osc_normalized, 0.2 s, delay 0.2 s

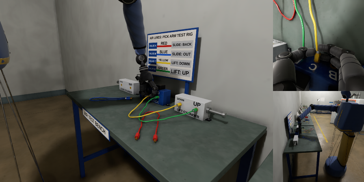R 867 -322 39, 1 -34 -94, -4 94 -34, 6, tips 0 -19 158, 15 6 159, -15 13 159. Base. Camera 201 -1026 336, 60 76 -25, 79 -62 0

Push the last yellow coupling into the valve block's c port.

[0.021, 0.001, 0.005, 0.000, 0.000, 0.000, 1.00, 0.000, 0.000, 0.000, 0.000, 0.000, 0.000, 0.000, 0.000, 0.000, 0.000, 0.000, 0.000]
